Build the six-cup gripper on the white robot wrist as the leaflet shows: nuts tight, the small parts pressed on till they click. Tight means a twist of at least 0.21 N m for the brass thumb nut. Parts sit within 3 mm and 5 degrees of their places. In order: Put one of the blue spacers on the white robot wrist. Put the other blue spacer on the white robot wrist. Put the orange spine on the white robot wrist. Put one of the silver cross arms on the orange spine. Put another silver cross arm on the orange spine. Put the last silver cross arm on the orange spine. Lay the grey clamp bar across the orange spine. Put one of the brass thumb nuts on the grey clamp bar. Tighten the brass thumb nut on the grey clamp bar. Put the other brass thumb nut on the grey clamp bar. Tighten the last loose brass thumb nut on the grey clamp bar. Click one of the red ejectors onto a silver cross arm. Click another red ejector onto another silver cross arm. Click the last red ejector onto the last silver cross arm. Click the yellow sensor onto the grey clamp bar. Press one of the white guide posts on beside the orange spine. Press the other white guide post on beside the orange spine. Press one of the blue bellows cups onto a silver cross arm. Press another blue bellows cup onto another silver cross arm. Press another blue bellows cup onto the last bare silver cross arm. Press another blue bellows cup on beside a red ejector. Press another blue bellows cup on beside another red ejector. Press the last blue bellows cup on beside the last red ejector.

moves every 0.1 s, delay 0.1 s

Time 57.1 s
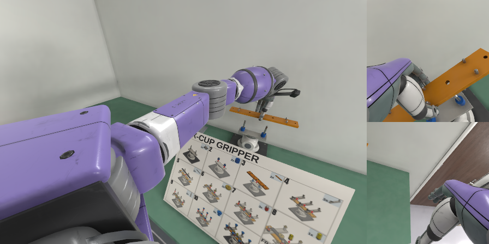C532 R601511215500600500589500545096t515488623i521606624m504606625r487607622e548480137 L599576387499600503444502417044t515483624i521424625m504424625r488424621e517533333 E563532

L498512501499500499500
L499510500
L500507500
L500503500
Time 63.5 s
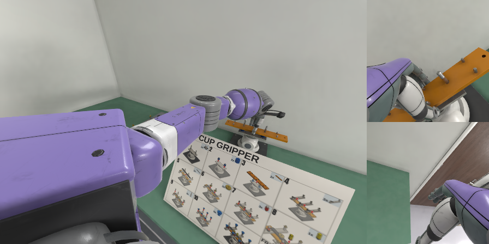C532 R601511215500600500589500545096t515488623i521606624m504606625r487607622e548480137 L598597387499600502442501419049t516486625i520422626m503422626r489423622e517544333 E563532

Lt500508500i500492500m500493500r500492500
L500500500t499510499i500490499m500490499r499489500
Lt499507499i500493499m501493499r499493500
Lt500502500
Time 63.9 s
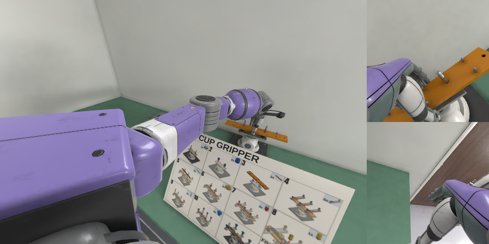C532 R601511215500600500589500545096t515488623i521606624m504606625r487607622e548480137 L598597387499600502442501419066t515494624i521413625m503413625r488413622e517544333 E563532

L499493500
L499481500
L494469501501498500500e491483507
L485464504501495500500e482480511
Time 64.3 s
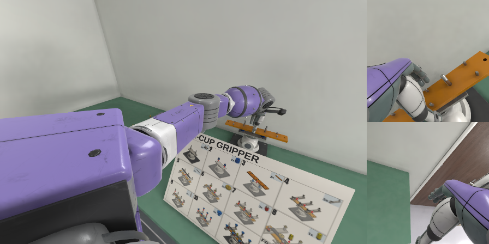C532 R601511215500600500589500545096t515488623i521606624m504606625r487607622e548480137 L598592387500600502442502419068t515495624i521412625m504412625r488412622e516542334 E563532

L470468509501490499500e470483517
L457481512501486499500
L449493514501484499500
L448503514501483499500
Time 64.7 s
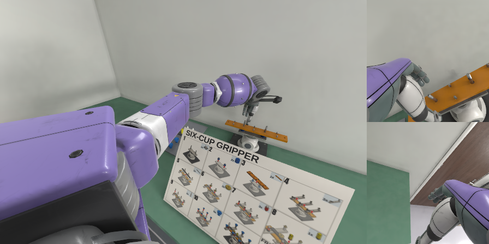C532 R601511215500600500589500545096t515488623i521606624m504606625r487607622e548480137 L584581391500600505455504411068t515494624i521412625m504412625r488412622e504536340 E563532

L447508514500483499500
L446512513500483499500
L445514513501483499500
L445514513501483498500e462501504
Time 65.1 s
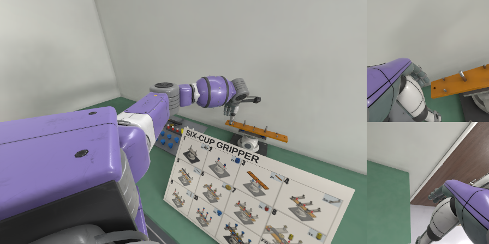C532 R601511215500600500589500545096t515488623i521606624m504606625r487607622e548480137 L562585396502600506478506403068t515494624i521412625m504412625r488412622e486537345 E563532

L446514512501484498500
L448514512501484498500
L447516513500483499500
L449514514500484498500
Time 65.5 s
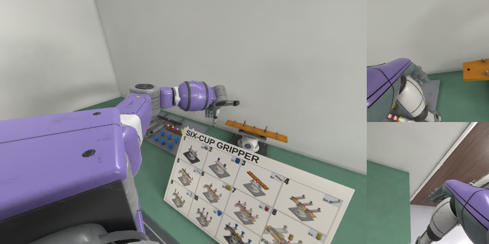C532 R601511215500600500589500545096t515488623i521606624m504606625r487607622e548480137 L540591402503600508503508400068t515494624i521412625m504412625r488412622e470538346 E563532

L448512514501484498500
L447512514501483498500
L447512514500483498500
L448514513500484498500
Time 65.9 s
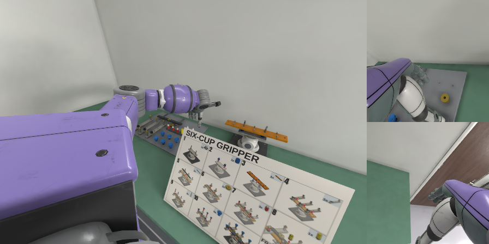C532 R601511215500600500589500545096t515488623i521606624m504606625r487607622e548480137 L518596408504599510527509404068t515494624i521412625m504412625r488412622e457539344 E563532

L448514513501484498500
L449514513501484498500
L447514514501483497500
L448513514500483497500
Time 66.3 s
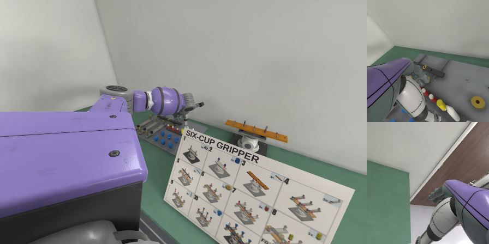C532 R601511215500600500589500545096t515488623i521606624m504606625r487607622e548480137 L497602413505599512548508413068t515494624i521412625m504412625r488412622e448539342 E563532

L448513514500483497500
L447514514500483497500
L449514514501484498500
L453513514501486498500
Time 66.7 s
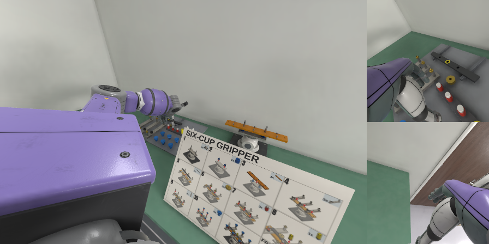C532 R601511215500600500589500545096t515488623i521606624m504606625r487607622e548480137 L472609420506599514571505429068t515494624i521412625m504412625r488412622e442538339 E563532

L459511512501487498500
L465509510500489498500
L473507507500491498500
L480504505500494499500
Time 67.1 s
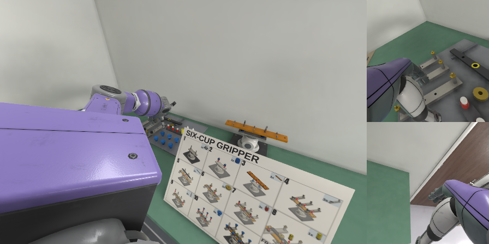C532 R601511215500600500589500545096t515488623i521606624m504606625r487607622e548480137 L457613424507599515581503442068t515494624i521412625m504412625r488412622e442539339 E563532

L487502503500496500500
hold
hold
hold
hold
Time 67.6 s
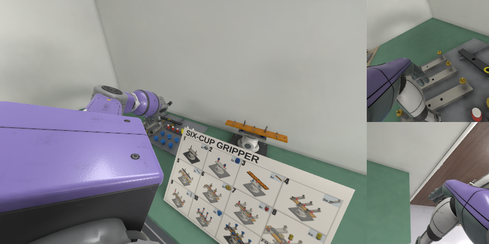C532 R601511215500600500589500545096t515488623i521606624m504606625r487607622e548480137 L454613425507599516583503445068t515494624i521412625m504412625r488412622e442539339 E563532

hold
L501501501
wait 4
Lt499502500i501498501m500499500r500501500
Lt499507501i502492501m500495501r500516496
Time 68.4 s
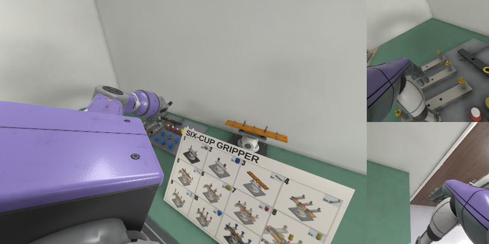C532 R601511215500600500589500545096t515488623i521606624m504606625r487607622e548480137 L454614425507599516583503445068t515495624i521412625m504412625r488412622e443539339 E563532

Lt500513500i502489501m501488501r501540479
Lt500514498i502486498m502485500r502544456
Lt500510498m502488499r503526453
Lr501508469
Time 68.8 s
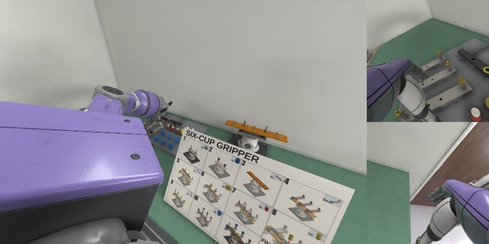C532 R601511215500600500589500545096t515488623i521606624m504606625r487607622e548480137 L454614425507599516583503445096t515509624i523398625m506398626r489458588e443539339 E563532

hold
Lr500500496
Lt500498501i501500500m500503500
Lt500492501i501506499m500509500
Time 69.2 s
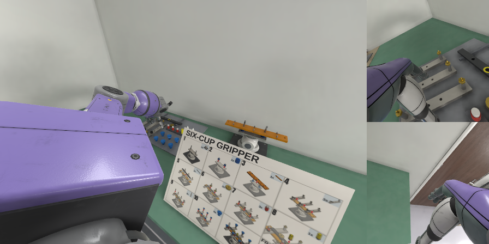C532 R601511215500600500589500545096t515488623i521606624m504606625r487607622e548480137 L454613425507599516583503445096t515512623i523399626m506394625r490460567e443539339 E563532

Lt500488501i500509499m500513500
Lt500487501i500508499m500512500
Li500509500m500512501
Li500513500m500512500
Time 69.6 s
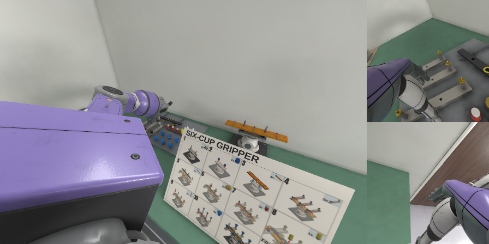C532 R601511215500600500589500545096t515488623i521606624m504606625r487607622e548480137 L454613425507599516583503445075t515498627i524409625m506409625r490460566e443539339 E563532

Lt500497498i500512500m500512500
Lt500492500i500511500m500511500
Lt500489500i500505500m500505500
Lt500489500i500504500m500504500
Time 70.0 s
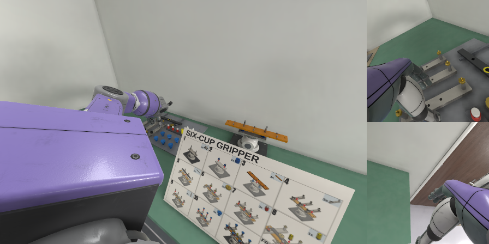C532 R601511215500600500589500545096t515488623i521606624m504606625r487607622e548480137 L454613425507599516583503445053t515491625i524424625m506423626r490460566e443539339 E563532

Lt500496500i500501500m500501500
Lt501494499i500506499m500506499r500500499
Lt500499500i500501500m500501500
Lt500496500i500501500m500502500
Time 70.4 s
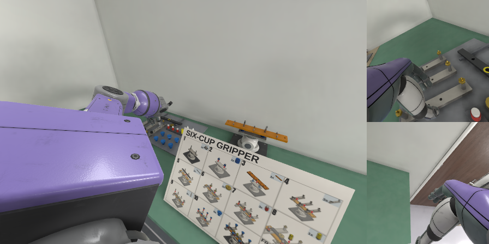C532 R601511215500600500589500545096t515488623i521606624m504606625r487607622e548480137 L454613425507599516583503445040t515482624i524428625m506428625r490460566e443539339 E563532

L500501500t500498500i500498500m500498500
L499506500r500500501
L499511501501500499500
L499516501
L499517501
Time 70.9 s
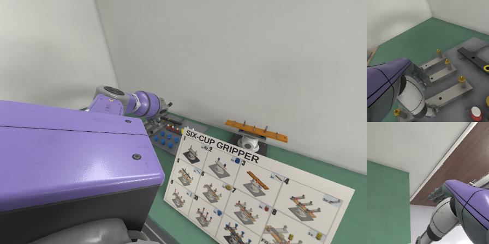C532 R601511215500600500589500545096t515488623i521606624m504606625r487607622e548480137 L454616426507598516583503445039t515480624i524427625m506426625r490460566e443540340 E563532

L500515501
L500512501
L500510500
L500508500
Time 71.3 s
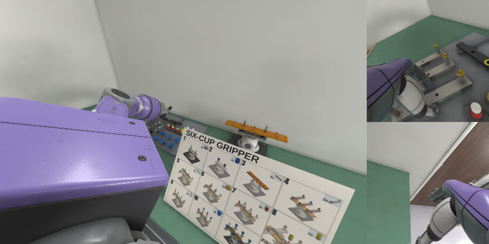C532 R601511215500600500589500545096t515488623i521606624m504606625r487607622e548480137 L454622426508598516583503445039t515480624i524427625m506426625r490460566e446542341 E563532

L500504500
L500501500
hold
hold
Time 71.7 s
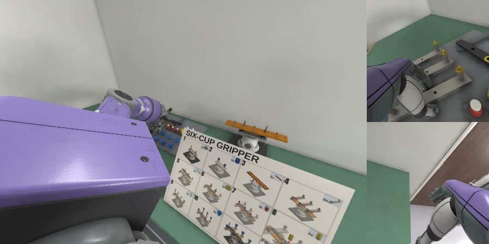C532 R601511215500600500589500545096t515488623i521606624m504606625r487607622e548480137 L454624426508598516583503445039t515480624i524427625m506426625r490460566e447543341 E563532

Lt500495500i500504500m500505500
L500500499
Lm500505500
Lt500496500i500504500m500505500
Lt500496500m500504500
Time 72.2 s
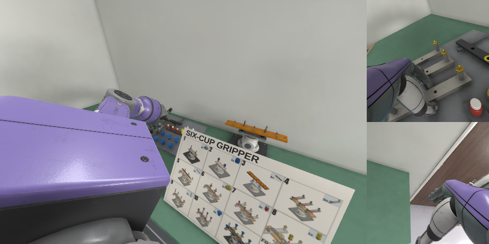C532 R601511215500600500589500545096t515488623i521606624m504606625r487607622e548480137 L454624426508598516583503445029t515475624i524431625m506431625r490460566e447543341 E563532

Lt500496500i500504500m500499500
Lt500496500i500504500m500498500
Lt499500500i500499500m500501500
Lt500492498i499503499m500506499r500500499
Lt501485495i499507498m500509497r500500497
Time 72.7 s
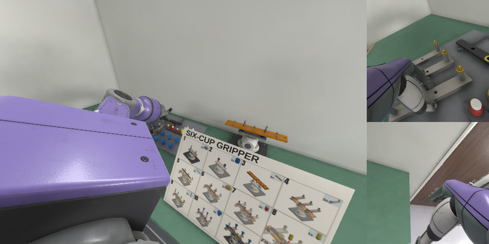C532 R601511215500600500589500545096t515488623i521606624m504606625r487607622e548480137 L454624426508598516583503445025t515472625i524433625m506432625r490460566e447543341 E563532

Lt502480493i499510497m499510496
Lr500500497
L500497500t502481494i499510498m499510497r500500497
L500492500i499510497m500510496r500500497
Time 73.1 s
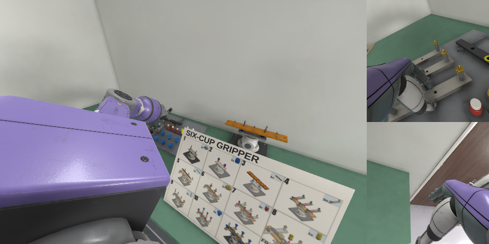C532 R601511215500600500589500545096t515488623i521606624m504606625r487607622e548480137 L454624426508598516583503445021t515470624i524434625m506434625r490460563e447542341 E563532

L500486500r500500497
L500481500
L500481500r500499497
L499483500
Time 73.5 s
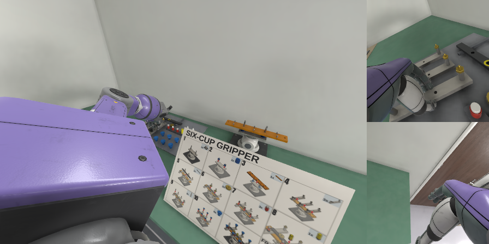C532 R601511215500600500589500545096t515488623i521606624m504606625r487607622e548480137 L454619426508598516583503445021t515470624i524435625m507435625r490460560e445541340 E563532

L500489500
Lt502480494r500499498
hold
hold
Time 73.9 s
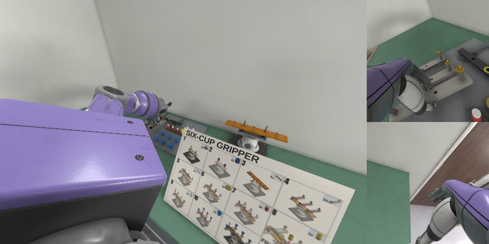C532 R601511215500600500589500545096t515488623i521606624m504606625r487607622e548480137 L454615426508598516583503445021t515471624i524435625m507435625r490458557e443539339 E563532

L497491494
L492482488
L487474482
L486469478
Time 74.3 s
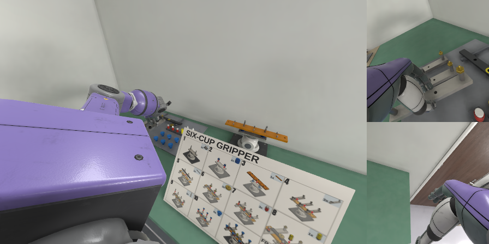C532 R601511215500600500589500545096t515488623i521606624m504606625r487607622e548480137 L452611423508598517583503445021t515471624i524435625m507435625r490458556e439537338 E563532

L485465476e467486478
L484462474
L483460472
L483461473
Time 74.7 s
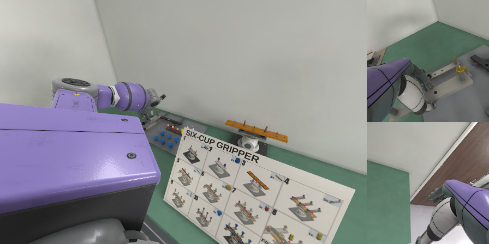C532 R601511215500600500589500545096t515488623i521606624m504606625r487607622e548480137 L446597414508598517583503445021t515471624i524435625m507435625r490458556e425530329 E563532

L484463475
L486468479
L488472482
L490477486e489496486
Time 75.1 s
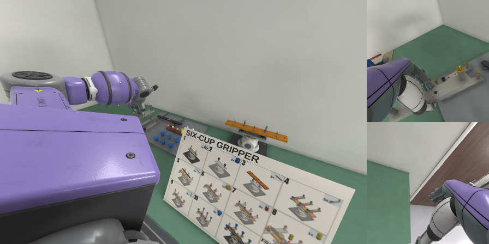C532 R601511215500600500589500545096t515488623i521606624m504606625r487607622e548480137 L439582404508598517583503445021t515471624i524435625m507435625r490458556e416525318 E563532

L493482489
L495487492
L497493495
hold
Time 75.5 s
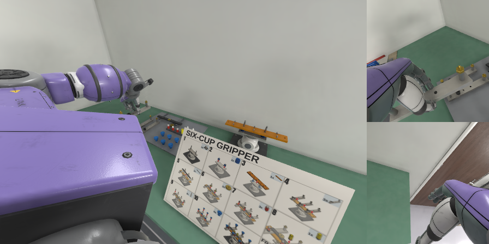C532 R601511215500600500589500545096t515488623i521606624m504606625r487607622e548480137 L436575399508598517583503445021t515471624i524435625m507435625r490458556e412523313 E563532

Lt503480493r500499500
hold
B500500499
B503496490
